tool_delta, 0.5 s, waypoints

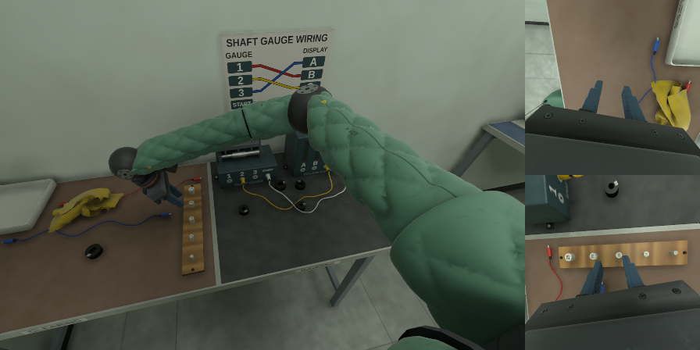R -278 602 497, 39 91 16, 38 -1 -93, 35. L -768 582 303, -14 99 -1, -4 0 100, 36. Base. Camera 741, 1 70 71, 100 -1 0

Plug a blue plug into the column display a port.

R427464506494501513500 L578553551503500484500 B500500500
